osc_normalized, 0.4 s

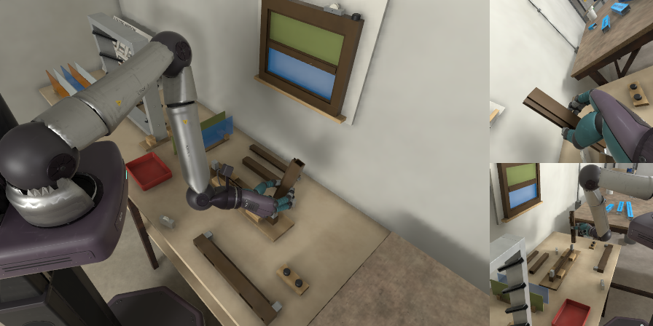R 546 118 190, 82 55 -17, 53 -83 -17, 26, tips 15 27 124, 23 68 125, 6 68 125, -10 43 56, -22 42 51. Camera 316 -446 845, 15 72 -68, 98 -20 0

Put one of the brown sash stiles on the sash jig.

[-0.114, 0.083, -0.008, -0.073, -0.289, -0.084, 0.77, 0.000, 0.000, 0.000, 0.000, 0.000, 0.000, 0.000, 0.000, 0.000, 0.000, 0.000, 0.000, 0.000, 0.000, 0.000]
